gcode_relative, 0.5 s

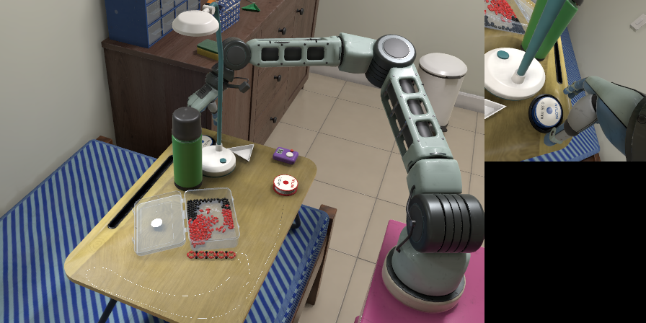R 911 -178 310, 0 0 -100, 54 84 0, 77, tips 13 -5 104, 20 84 105, 5 84 105, -8 34 56, -18 32 50. Camera 393 856 1109, 28 -73 -62, -92 -39 5

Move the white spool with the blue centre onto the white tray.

G91 G1 X0.0 Y7.8 Z-16.3 A0.0 B0.0 C0.0 S65.2
M100 (thumb) 0.1 6.1 0.5
M100 (index) -0.1 -3.9 1.1
M100 (middle) 0.0 -5.1 0.0
M100 (ring) 0.0 -0.1 -1.0
M100 (little) -0.6 1.0 -0.8
